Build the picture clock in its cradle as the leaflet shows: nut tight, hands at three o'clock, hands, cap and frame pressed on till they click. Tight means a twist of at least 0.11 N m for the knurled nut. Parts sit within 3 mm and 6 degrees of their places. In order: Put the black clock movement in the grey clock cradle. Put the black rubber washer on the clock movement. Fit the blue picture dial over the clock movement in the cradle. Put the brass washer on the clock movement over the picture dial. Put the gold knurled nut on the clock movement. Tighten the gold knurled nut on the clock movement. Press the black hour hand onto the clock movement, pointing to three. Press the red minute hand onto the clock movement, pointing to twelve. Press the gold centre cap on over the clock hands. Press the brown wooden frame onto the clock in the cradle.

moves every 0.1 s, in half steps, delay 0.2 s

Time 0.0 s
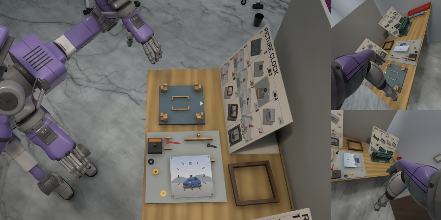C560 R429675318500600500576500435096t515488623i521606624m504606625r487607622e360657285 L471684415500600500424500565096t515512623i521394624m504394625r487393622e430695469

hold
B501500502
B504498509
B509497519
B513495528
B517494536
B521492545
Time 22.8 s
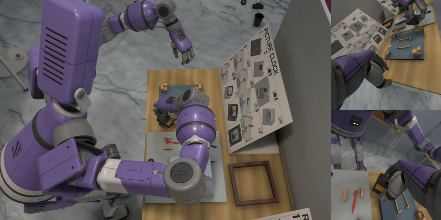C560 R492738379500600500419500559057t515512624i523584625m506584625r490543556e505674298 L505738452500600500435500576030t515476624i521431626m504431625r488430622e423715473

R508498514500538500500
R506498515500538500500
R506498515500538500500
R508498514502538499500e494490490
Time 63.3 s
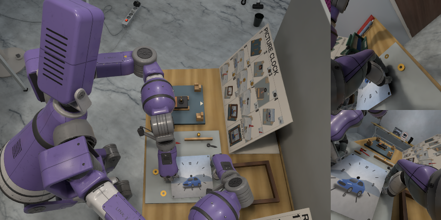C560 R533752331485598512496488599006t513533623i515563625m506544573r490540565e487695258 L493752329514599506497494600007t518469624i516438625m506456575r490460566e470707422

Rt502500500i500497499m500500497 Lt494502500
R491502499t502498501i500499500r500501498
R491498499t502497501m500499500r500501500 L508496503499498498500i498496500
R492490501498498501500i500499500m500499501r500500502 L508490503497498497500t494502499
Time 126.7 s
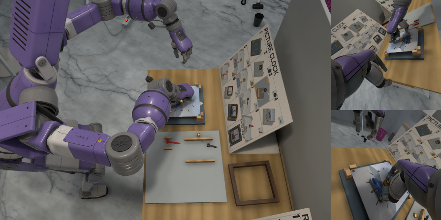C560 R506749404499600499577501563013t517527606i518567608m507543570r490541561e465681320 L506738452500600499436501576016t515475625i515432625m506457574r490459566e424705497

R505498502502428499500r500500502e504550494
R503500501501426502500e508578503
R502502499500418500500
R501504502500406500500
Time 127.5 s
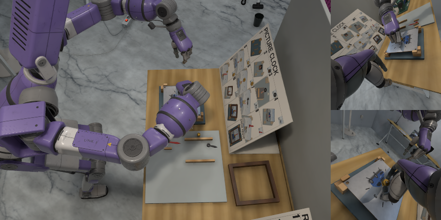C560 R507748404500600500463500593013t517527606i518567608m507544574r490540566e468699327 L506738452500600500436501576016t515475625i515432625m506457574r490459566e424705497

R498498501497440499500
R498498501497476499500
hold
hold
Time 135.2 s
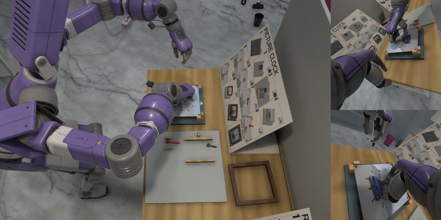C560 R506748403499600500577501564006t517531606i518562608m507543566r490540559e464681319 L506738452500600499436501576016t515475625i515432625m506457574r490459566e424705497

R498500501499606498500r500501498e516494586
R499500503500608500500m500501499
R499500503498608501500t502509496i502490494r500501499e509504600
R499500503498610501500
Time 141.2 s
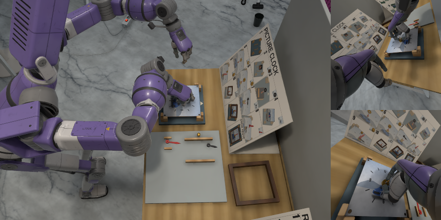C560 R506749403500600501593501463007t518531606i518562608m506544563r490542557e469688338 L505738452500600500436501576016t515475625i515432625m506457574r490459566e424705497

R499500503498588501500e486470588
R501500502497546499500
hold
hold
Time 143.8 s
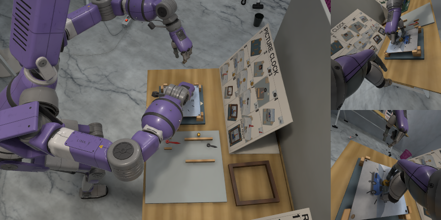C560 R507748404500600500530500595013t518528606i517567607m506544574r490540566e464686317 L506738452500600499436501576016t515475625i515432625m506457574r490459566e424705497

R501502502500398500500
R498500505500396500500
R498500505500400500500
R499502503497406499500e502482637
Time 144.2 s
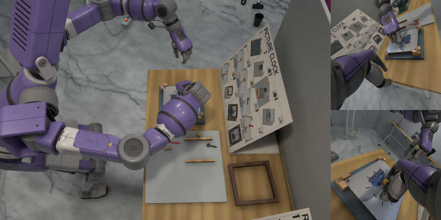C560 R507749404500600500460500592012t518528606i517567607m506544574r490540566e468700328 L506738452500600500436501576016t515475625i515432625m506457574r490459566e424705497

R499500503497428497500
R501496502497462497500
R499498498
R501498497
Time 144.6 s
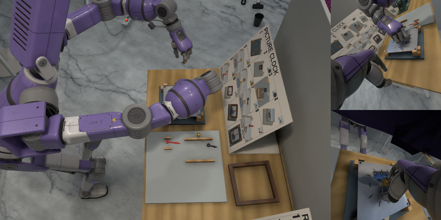C560 R506749405499600502416499554012t518528606i517567607m506544574r490540566e469699354 L506739452500600499436501576016t515475625i515432625m506457574r490459566e424705497

hold
R503500501500506500500t500505500i501495500
R502500499500520500500
R501500497500542500500
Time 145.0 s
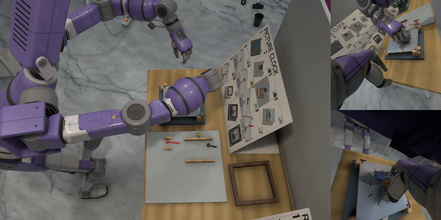C560 R506748405500600500415500553012t518528606i517566607m506544574r490540566e468699357 L506738452500600499436501576016t515475625i515432625m506457574r490459566e424705497

R501500497500572500500t500499499i500499499e503504386
R501502497500592500500t501504497i501495497m500500498r500501498
R500500496500600500500t501508496i501491496m500500497r500500497e487492380
R501500497502600499500t501510496i501490496m500500497
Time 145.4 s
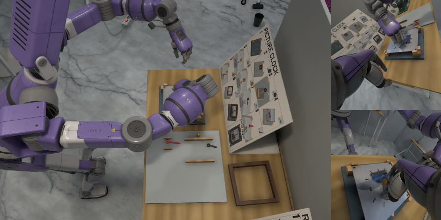C560 R507748405500600499442501582008t517531606i518563607m506544574r490540566e469699343 L506738452500600499436501576016t515475625i515432625m506457574r490459566e424705497

R499500498503596501500t502511496i502489496m500500497r500500497e478470416
R499500498504594500500i502489495m500500497r500500497e482450440
R499500498502584499500m500500497
R497502499502576499500i502489494m500500497r500500497
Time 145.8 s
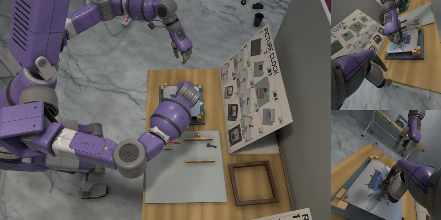C560 R507748404500600499511501599007t517531606i518562608m507544570r490540562e466696321 L505738452500600499436501576016t515475625i515432625m506457574r490459566e424705497

R497502499502576499500t501511495m500500497e494468496 Le498500501
R497502499501578502500
R497502499500582500500m500500497r500501498
R497502499500592500500
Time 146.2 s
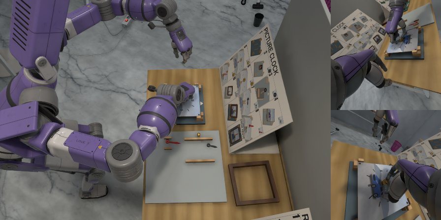C560 R506748404500600500564500577007t517532606i518562608m507544566r490540559e464686316 L505738452500600499436501576016t515475625i515432625m506457574r490459566e424705497

R498502501500596500500
R498502501498600501500t502511495m500501498r500501498
R498502501498602501500e517498584
R499502503497602499500
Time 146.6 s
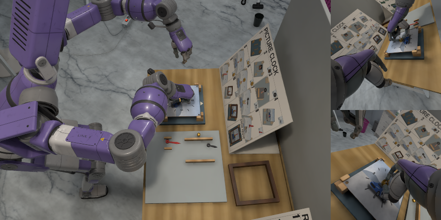C560 R506748403500600501598500520007t517532606i519562608m507544564r490541557e466684323 L505738452500600499436501576016t515475625i515432625m506457574r490459566e424705497

R499502503497592499500e509504589
R499502503498556501500
R501502502498520501500
hold
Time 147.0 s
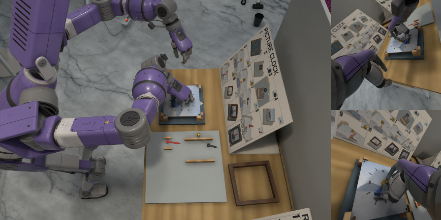C560 R505748403501600501589500454007t517531606i519562608m507545562r490542556e469684340 L505738452500600499436501576016t515475625i515432625m506457574r490459566e424705497

hold
R503502501498486501500t502508497i501492496r500501500
R503502501498468501500t500502499i500498499r500501500
R503502501500440500500t500499500i500501500r500499500
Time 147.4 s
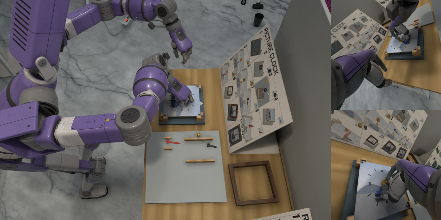C560 R505748403500600500587500451007t517531606i518562608m507545562r490542556e469684343 L505738452500600499436501576016t515475625i515432625m506457574r490459566e424705497

R503502501500414500500t500498500i500502500r500499500e491494426
R504502500498402501500t500497500i500502500
R504502498498398501500t500497500i500503500
R502504499501398502500t499497500e482508430 Le500502500
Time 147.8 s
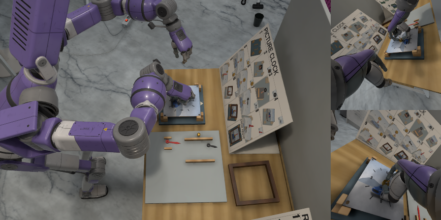C560 R506748404500600500600500499009t517530606i518564608m507545562r490542556e468684333 L506738452500600499436501576016t515475625i515432625m506457574r490459566e424705497

R503500501501400502500t500499500m500499502r500500502
R504498500502408499500m500499506r500499505e488498466 Le500502500
R504498500502420499500i499500500m500499508r500498506
R504498500502426499500m500499507r500498506
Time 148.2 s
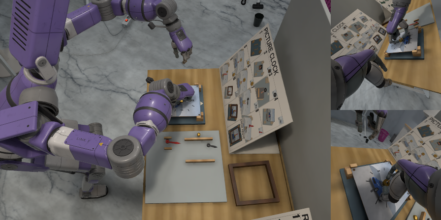C560 R506749404499600499575501566013t517527606i518566608m507544563r490542557e465685319 L506738452500600499436501576016t515475625i515432625m506457574r490459566e424705497

R503500503502424499500m500500506r500500505
R501500502500422500500r500500504e508568514
R501500502500416500500
R500502500500408500500
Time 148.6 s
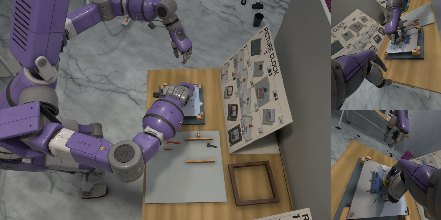C560 R507749404500600500527500596012t517527606i517566608m507543572r490540564e465689317 L505738452500600499436501576016t515475625i515432625m506457574r490459566e424705497

R499502503500402500500
R500500504500400500500
R500500504500402500500
R499500503497408499500e503482635
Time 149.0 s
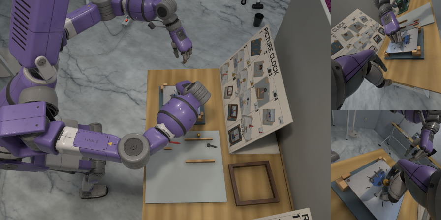C560 R507749404500600500460500592013t517527606i517566608m507544574r490540566e468700329 L506738452500600500436501576016t515475625i515432625m506457574r490459566e424705497

R498500501497428499500
R500496500497462497500
R501498497497490497500
hold
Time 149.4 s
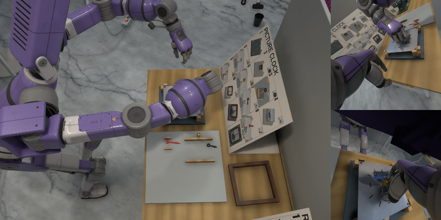C560 R506749405499600502416498554013t517527606i517566608m507544574r490540566e469699355 L505739453500600499436501576016t515475625i515432625m506457574r490459566e424705497

hold
hold
R500500500498514501500t500502500i500497500
R502500499500532500500t500505500i500495500
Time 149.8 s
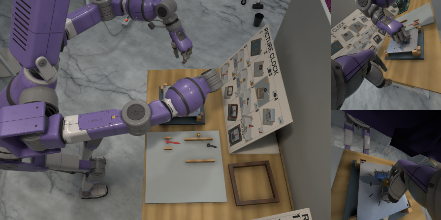C560 R506749405500600500415500552013t517527606i517566608m507544574r490540566e468698357 L506738452500600499436501576016t515475625i515432625m506457574r490459566e424705497

R504500498500560500500i501495500e503502402
R503500497500586500500i500500499
R500500496500598500500t501500499i501497498
R501500497502600499500t501504497i501493496m500500498r500501498e482486387
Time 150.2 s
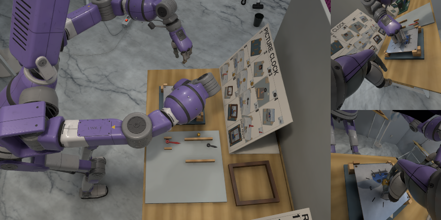C560 R507748405500600499436501577008t517531606i518563609m507544574r490540566e469699346 L506738452500600499436501576016t515475625i515432625m506457574r490459566e424705497

R501500497502598499500t501508496i502488495m500500497r500500497
R501500497502596499500t501510496m500500497e480456430
R499500498504588498500t501511496i502488495m500500497r500500497e484442455
R499500498504580500500m500500497r500500497
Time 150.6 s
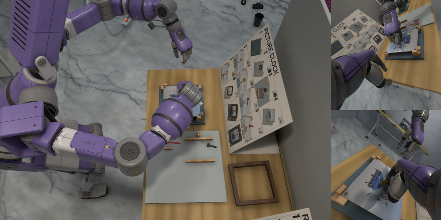C560 R507749404500600498504502600007t518531606i518562607m507544571r490540564e467696323 L505738452500600499436501576016t515475625i515432625m506457574r490459566e424705497

R497502499503574501500m500500497
R497502499501576502500m500500497r500500497e498482501 Le500502500
R497502499500578500500
R499502498500586500500m500500497r500501497
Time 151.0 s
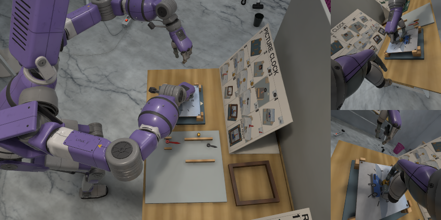C560 R506748404500600500558500581007t518531606i518562608m507544568r490540560e464685317 L505738452500600499436501576016t515475625i515432625m506457574r490459566e424705497

R500502500500592500500
R498502501500600500500e518492566
R498504501500602500500t500510495i502489494m500501498r500501499
R498502501498602501500e516498591
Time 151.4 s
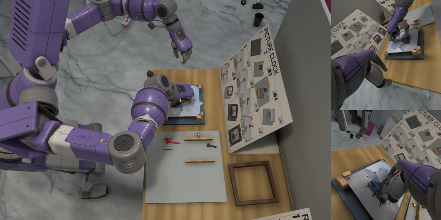C560 R506748403500600501595500530007t518531606i518562608m507544565r490541557e466684322 L505738452500600499436501576016t515475625i515432625m506457574r490459566e424705497

R498502501498602501500 Le499494503
R498502501498576501500r499501499
R501502502498536501500i502490494
hold
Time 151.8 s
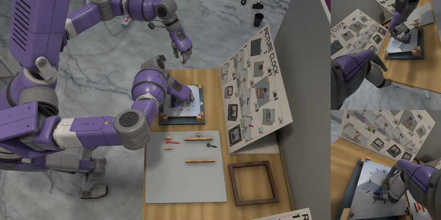C560 R506748403501600501591500459007t518531606i518562608m507545563r490542557e468683339 L505738452500600500436501576016t515475625i515432625m506457574r490459566e424705497

hold
R500502500499498503500t501509496i502490495
R502504499499486503500t500504498i501495498
R503504501498470501500t499500500i500500501
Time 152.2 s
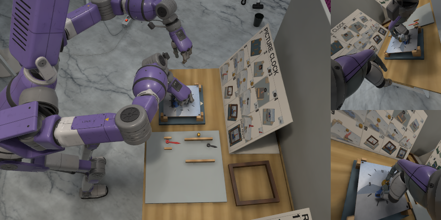C560 R506748403501600500587499451007t517531606i518562608m507545563r489543556e469684343 L505738452500600499436501576016t515475625i515432625m506457574r490459566e424704497

R503504501500440500500t500499500i500501500e496494448
R504504498501414502500t500498501i500502500
R503504497499402503500t500497501i499503499e488498414
R502502499498400501500t499496501i499503500
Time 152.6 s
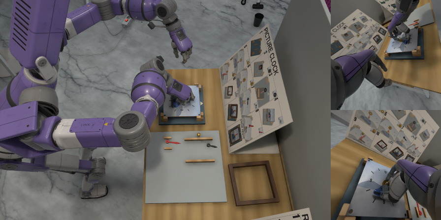C560 R506748404501600501598499482009t517530606i518563609m507545563r489543556e468683337 L505738452500600499436501576016t515475625i515432625m506457574r490459566e424704497

R503500501500400500500
R503502501501404502500t500499499i500502500m500500501r500500501e485506448 Le500500500
R502500499501412502500t500501499m500499505r500499505e489496468 Le500500500
R503498501503422501500i500500499m500498507r501497506
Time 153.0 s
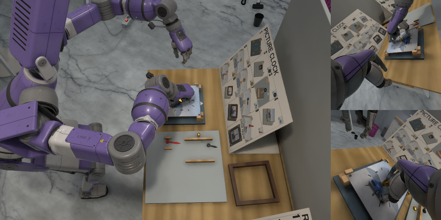C560 R506749404500600499585500552014t517526608i517566609m507545563r489543556e465684321 L506738452500600499436501576016t515475625i515432625m506457574r490459566e424704497

R503498501503426501500m500498508r501498507
R503498501502426499500m500500506r500499505e506556500
R503498503502426499500r500500504e509576511
R501500502500420500500m499501502
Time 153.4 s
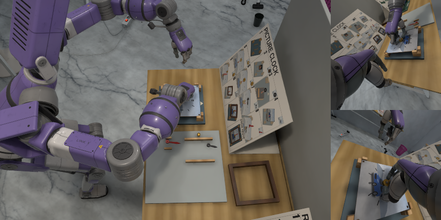C560 R507749404500600499542500591012t517527607i517566608m507543571r490540563e464686317 L505738452500600499436501576016t515475625i515432625m506457574r490459566e424704497

R501502502500408500500
R499500503500402500500m500500501
R499502503500398500500
R499500503500404500500
